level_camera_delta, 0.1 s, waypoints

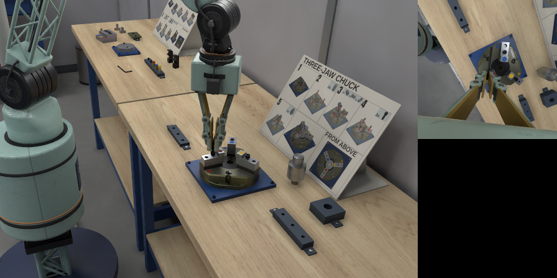R 31 591 1016, 0 100 1, 99 0 -16, 7. Base. Camera 717, 1 50 87, 100 -3 0

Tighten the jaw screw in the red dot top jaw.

R500500500500498500517 B500500500
